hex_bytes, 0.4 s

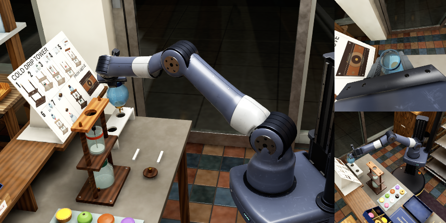R -267 803 1535, -2 67 74, 100 0 2, 50. Base. Camera 1031, -3 53 85, 100 7 0

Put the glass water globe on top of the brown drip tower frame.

8187F33BF800800800A2C800800800
